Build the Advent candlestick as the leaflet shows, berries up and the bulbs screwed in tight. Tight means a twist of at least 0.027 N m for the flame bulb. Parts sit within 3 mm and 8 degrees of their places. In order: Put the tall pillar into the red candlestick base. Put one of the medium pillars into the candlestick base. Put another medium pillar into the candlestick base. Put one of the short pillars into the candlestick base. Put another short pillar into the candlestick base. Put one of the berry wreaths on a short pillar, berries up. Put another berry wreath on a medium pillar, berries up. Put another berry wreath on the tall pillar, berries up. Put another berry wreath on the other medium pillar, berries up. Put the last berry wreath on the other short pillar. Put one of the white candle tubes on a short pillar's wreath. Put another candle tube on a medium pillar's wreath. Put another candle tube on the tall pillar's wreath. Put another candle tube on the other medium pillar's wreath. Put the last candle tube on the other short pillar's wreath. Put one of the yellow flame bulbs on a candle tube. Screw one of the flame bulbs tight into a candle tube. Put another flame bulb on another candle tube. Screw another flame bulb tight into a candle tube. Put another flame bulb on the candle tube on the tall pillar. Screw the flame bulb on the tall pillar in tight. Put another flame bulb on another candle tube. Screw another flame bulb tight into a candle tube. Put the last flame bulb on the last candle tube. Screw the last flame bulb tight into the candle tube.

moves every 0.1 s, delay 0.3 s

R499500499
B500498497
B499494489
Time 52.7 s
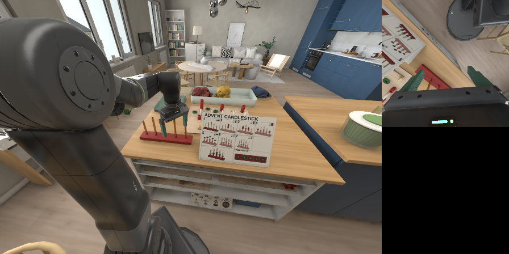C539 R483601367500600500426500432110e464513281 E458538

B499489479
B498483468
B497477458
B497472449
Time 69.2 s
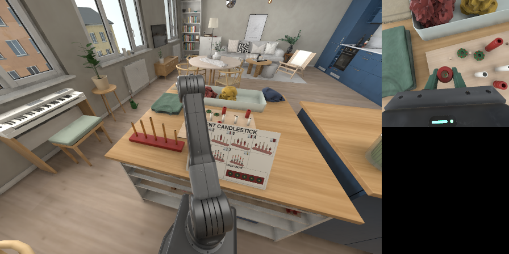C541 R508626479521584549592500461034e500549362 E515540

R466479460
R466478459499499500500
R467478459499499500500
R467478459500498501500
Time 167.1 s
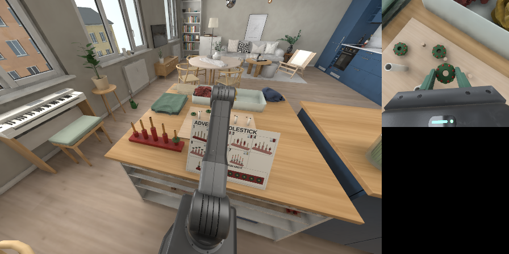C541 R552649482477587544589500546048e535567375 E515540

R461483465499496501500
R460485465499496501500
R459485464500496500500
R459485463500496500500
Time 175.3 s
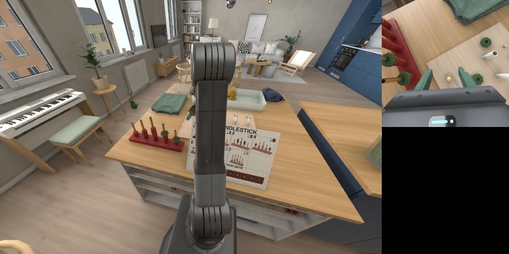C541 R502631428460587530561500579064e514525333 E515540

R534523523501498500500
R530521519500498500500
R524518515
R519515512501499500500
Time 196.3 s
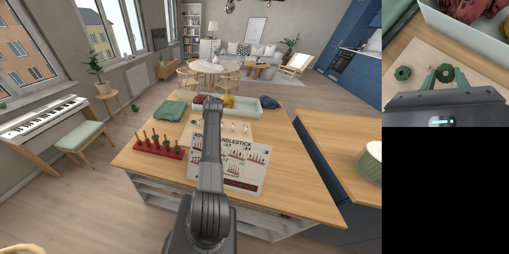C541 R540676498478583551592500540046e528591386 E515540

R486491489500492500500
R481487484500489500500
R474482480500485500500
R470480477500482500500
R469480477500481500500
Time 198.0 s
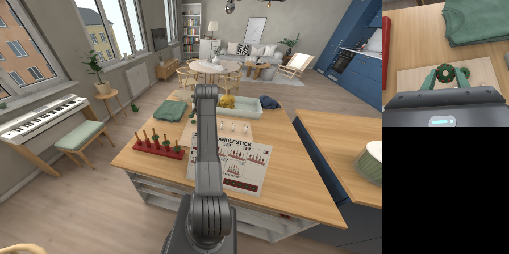C541 R498657467446583515527500596046e517565375 E515540

R472489475499481500500
R471489475499480500500
R471489476500480500500
R471488476500481500500
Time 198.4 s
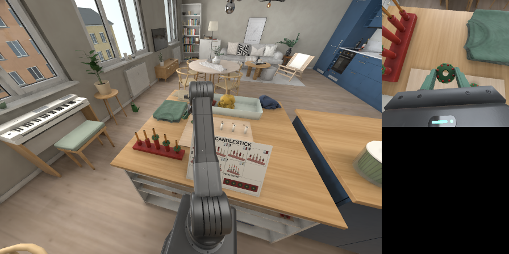C541 R485652457444583500499499600046e511562373 E515540

R471488476500481500500
R472489475500481501500
R472489475500481501500
R473488474499481500500
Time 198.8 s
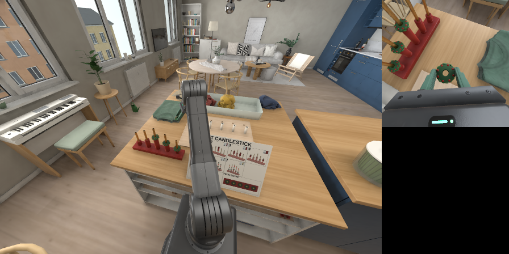C541 R473648447447583483470500595046e503560371 E515540

R473487475499481500500
R473488476500481500500
R473489476500481500500
R473489476500481500500
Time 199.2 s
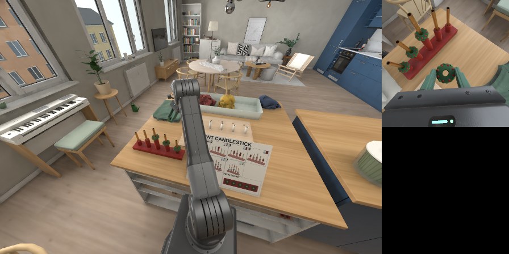C541 R461643436454583469444500583046e496558368 E515540

R473489477500481500500
R473488476500481500500
R473488475500481500500
R473489475500481500500
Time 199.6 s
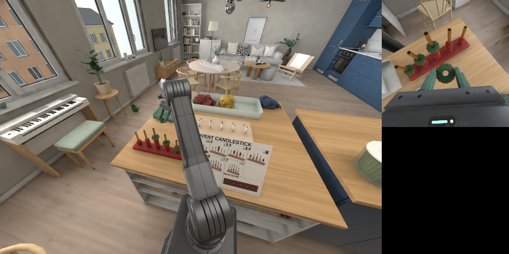C541 R449639426464583457423500564046e487557365 E515540

R474490476499481500500
R475494478499481500500
R477499480500482500500
R480505482500485501500
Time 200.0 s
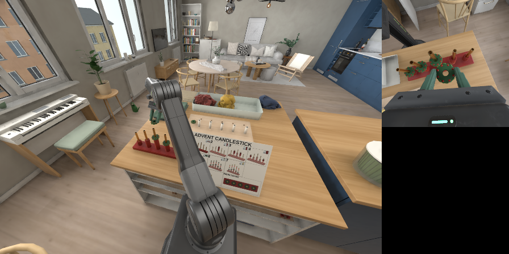C541 R437634416478583449408500539046e477557361 E515540

R484508484500488501500
R488511488500491500500
R492512492500494500500
R497512495500497500500
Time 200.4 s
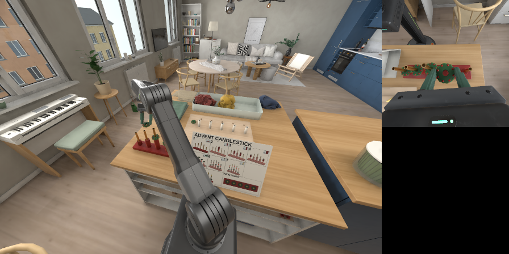C541 R427634408492583445401500514046e468560358 E515540

R500509497
R501505498
hold
hold
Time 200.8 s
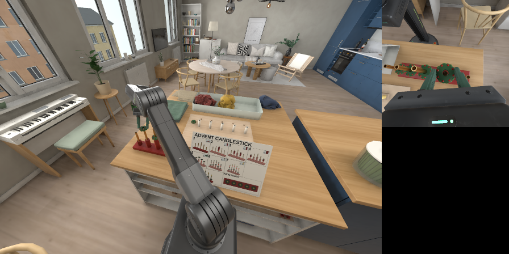C541 R423639404498583444400500504046e464563357 E515540

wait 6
R502499499
hold
hold
hold
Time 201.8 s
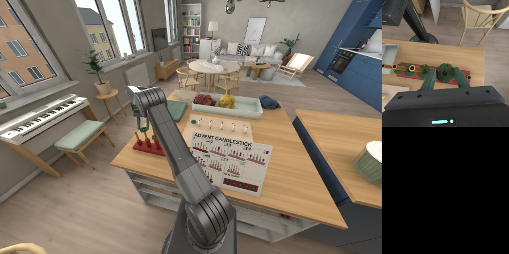C541 R423641404498583444400500504046e464563357 E515540

R501500499
R502501499
R502504498
R501506498
hold
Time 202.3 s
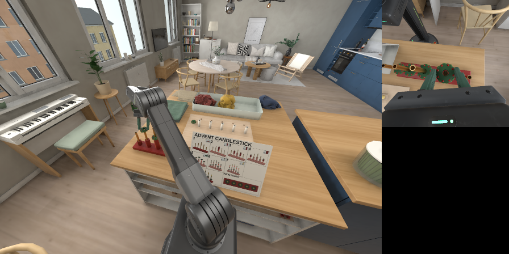C541 R424641404498583444400500504046e464563357 E515540

hold
hold
hold
hold
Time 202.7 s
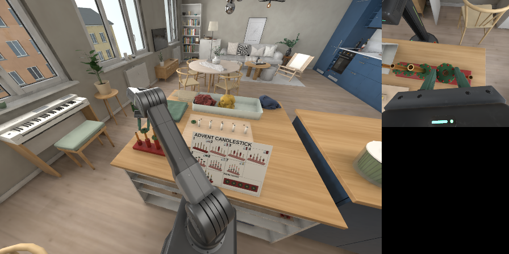C541 R424643404498583444400500504046e464564357 E515540

R501500499
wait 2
R501504498
R501511498
R501522499
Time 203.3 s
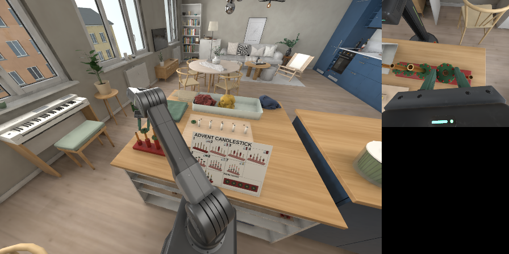C541 R424643404498583444400500504046e464564357 E515540

R502531499
R501532499
R501529499
R501521499
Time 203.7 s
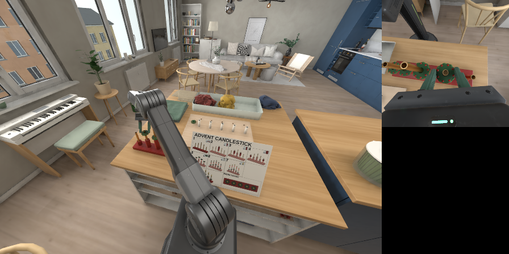C541 R424650404498583444400500504046e463566359 E515540

R501513499501500500518
R500506499
hold
hold
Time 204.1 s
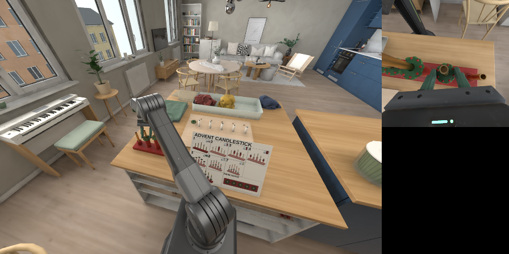C541 R424662404498583444400500504046e461572361 E515540

hold
hold
R501492499
R501483499
R501470500
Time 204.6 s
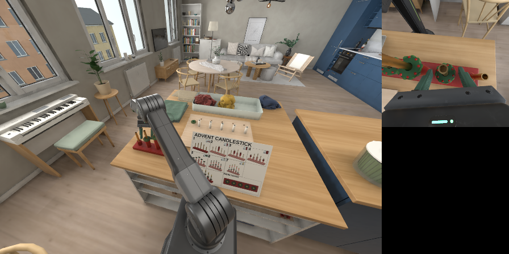C541 R424663404498583444400500504064e461573361 E515540

R502461501500499500500
R505459502502494500500
R508464504503488500500
R509475504504484500500
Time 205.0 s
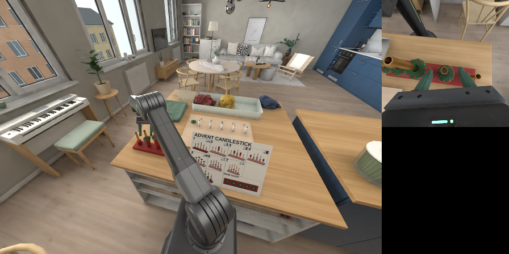C541 R424654405498583444400500504064e462569360 E515540

R510486506505482500500
R510492506505482501500
R510493506505482501500
R510493506505482502500
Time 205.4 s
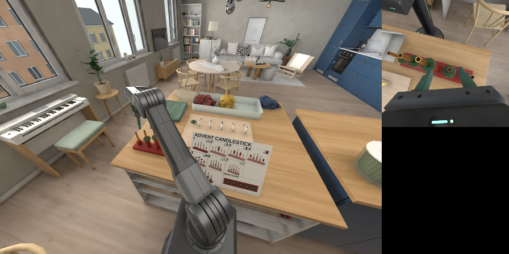C541 R427641407507586449401500486064e463564357 E515540

R509493507505482502500
R509494508505482502500
R508494507504482502500
R509494507504481502500
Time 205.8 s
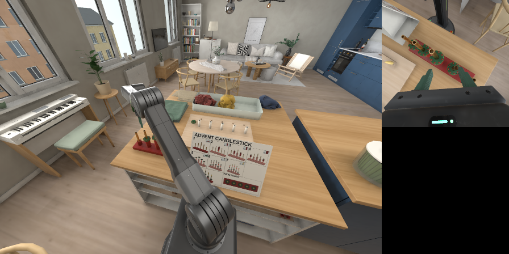C541 R431638411517590459408499460064e462562355 E515540

R511495508504481503500
R515499513503482502500
R520505518502482501500
R526511525500482500500
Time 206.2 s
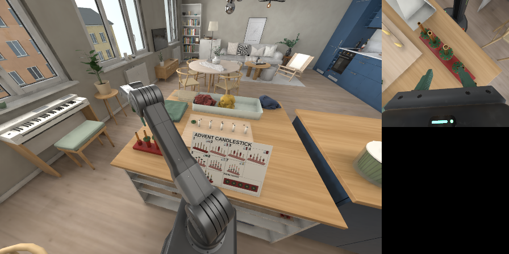C541 R434636414524592470423500436064e462560353 E515540

R533515530499481498500
R538518532499481497500
R539518532499482497500
R538517532499482497500
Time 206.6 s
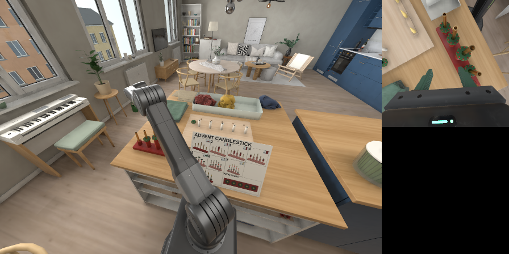C541 R443639424530593479443499418064e464560355 E515540

R537517532499481497500
R536517532500481496500
R536518532500482496500
R537519533500482497500
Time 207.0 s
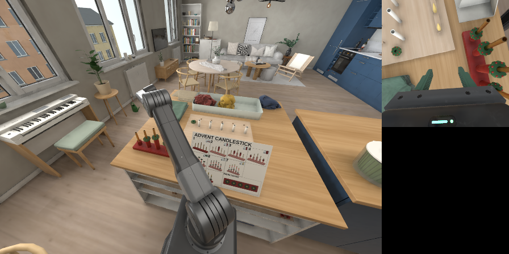C541 R459647439539591486468499405064e468568363 E515540

R537519534501481497500
R538519533501481496500
R537519532501481496500
R536519533501482497500
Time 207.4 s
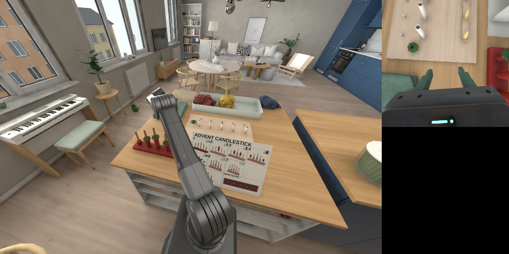C541 R474656453546589497495499400064e472576370 E515540

R536518533502482497500
R534516531502483497500
R530514528502484497500
R525513524502486498500
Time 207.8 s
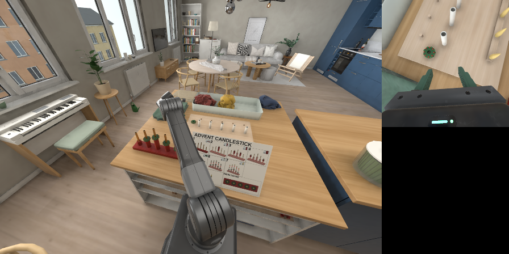C541 R490664468549586510523499403064e479583376 E515540

R521511521502488499500
R517508516502490499500
R515505513502492499500
R510503509501495499500
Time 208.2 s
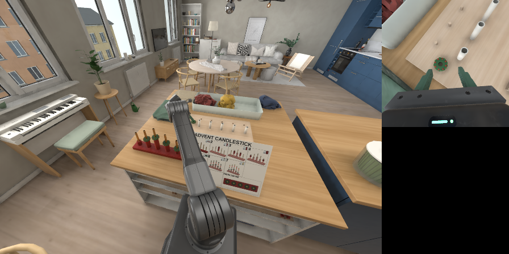C541 R502671480549584523544499410064e485589381 E515540

R507503505501497499500
R504502502
R502500501500499500500
R501499500
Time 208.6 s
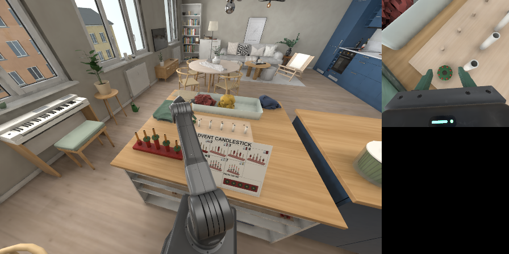C541 R507673486547583529553500415064e489593383 E515540

hold
hold
hold
R500505500
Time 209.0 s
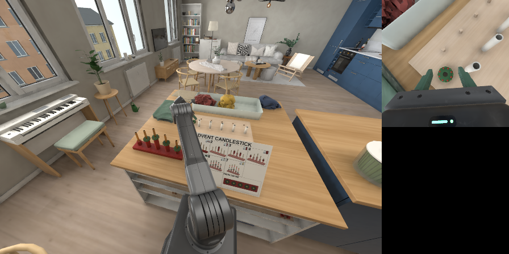C541 R507674486547583530554499416064e490594383 E515540

R500513501
R500523500
R501526500
R502521499
R502513499
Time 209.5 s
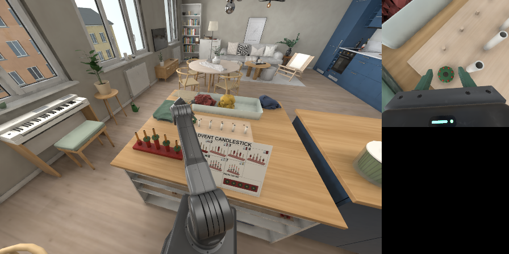C541 R507678487547583530554499416064e489597384 E515540

R501505498
hold
hold
R501499499501500500477
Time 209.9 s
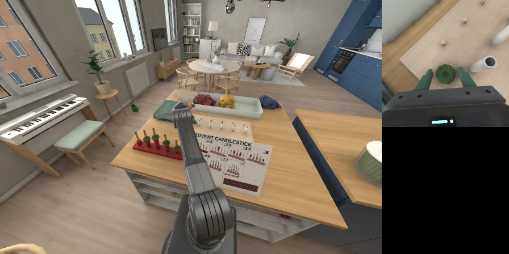C541 R507686487547583530554499416064e489603385 E515540

hold
R501499499
hold
hold
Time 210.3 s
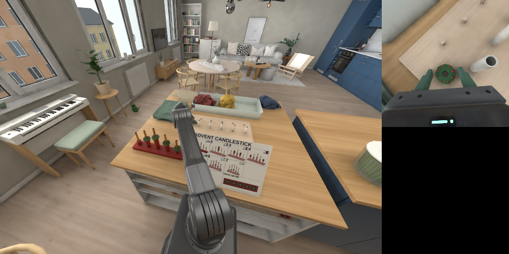C541 R508687487547583530554500416064e489603385 E515540

hold
hold
R500499499500500500494
hold
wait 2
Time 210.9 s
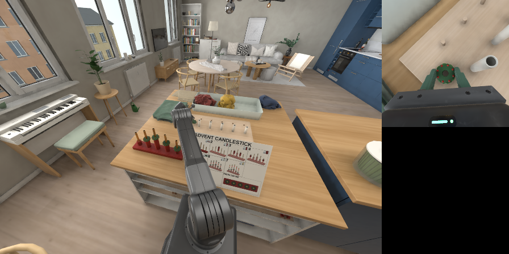C541 R508687487547583530554500416046e489603385 E515540

R501496499
R502491499
R502482499
R501477498
R500478498
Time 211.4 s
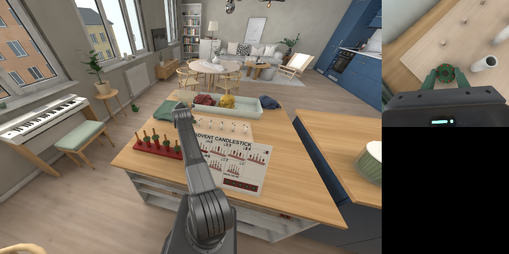C541 R507686487547583530554500416046e489603385 E515540

R500484499
R500491499
hold
hold
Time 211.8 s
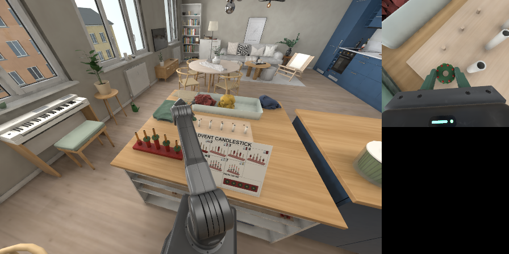C541 R508678487547583530554500416046e490597384 E515540

hold
R495497495
R489494490500499501500
R479490483500498500500
R472487477500497500500
